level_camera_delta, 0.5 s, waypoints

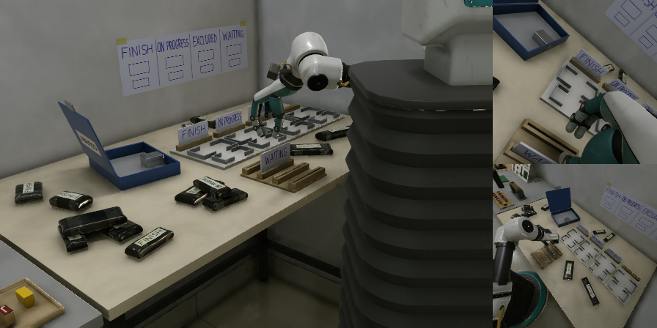R 43 370 1153, -1 100 0, -75 -1 67, 25, tips 15 27 124, 24 67 125, 7 67 125, -10 41 65, -22 39 59. Base. Camera 476, -1 37 93, 100 3 0

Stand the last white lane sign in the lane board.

R515540487500500499499t500500500i500500500r500500500l500500500 B500500500
